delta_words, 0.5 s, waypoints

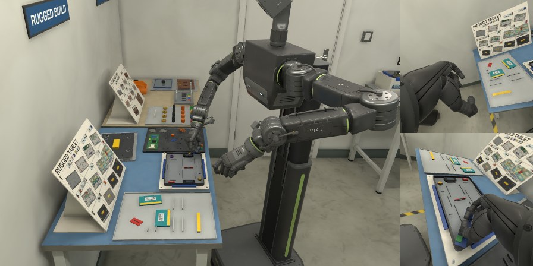R 9 820 1394, 26 94 -21, -71 3 -71, 0, tips 15 29 91, 16 46 92, 5 37 54, -8 36 48, -18 35 44. L 105 569 843, -10 95 29, 95 0 32, 30, tips 13 -10 91, 13 -69 92, 5 -37 62, -8 -33 56, -18 -32 49. Base. Camera 875, 1 46 89, 100 -3 0

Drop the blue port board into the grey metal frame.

R right 15 down 1 near 58 tipnear 2 ccw 31 tipright 1 close 1t500504498i500496498m500500501r500499501l500500500 L away 1 tipaway 0t500500500i500500499m500500500r500500500l500500499
